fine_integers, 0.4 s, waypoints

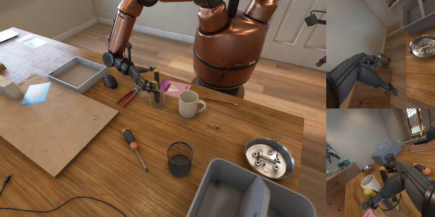R 297 -501 914, 24 94 -22, 97 -25 -1, 81, tips 13 -19 99, 17 98 99, 3 98 100, -11 99 97. L 593 -27 1032, 0 0 -100, -100 0 0, 81, tips 13 10 103, 18 -89 104, 3 -89 105, -11 -90 102. Camera 881 -596 1359, -67 14 -73, 25 97 -5
29654,-50083,91366,-15798,-12160,-12551,8060,1274,-1900,9855,1730,9822,9923,342,9849,10010,-1070,9888,9731,59347,-2696,103184,22219,-22210,-10,8060,1260,1026,10332,1776,-8897,10428,337,-8946,10526,-1057,-9014,10208

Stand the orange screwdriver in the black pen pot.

28809,-54868,98884,-15793,-12152,-12554,8060,1298,-1937,9857,1725,9854,9906,354,9881,9999,-1078,9908,9723,59359,-2675,103180,22218,-22210,-5,8060,1260,1026,10333,1776,-8897,10428,337,-8946,10527,-1057,-9014,10208
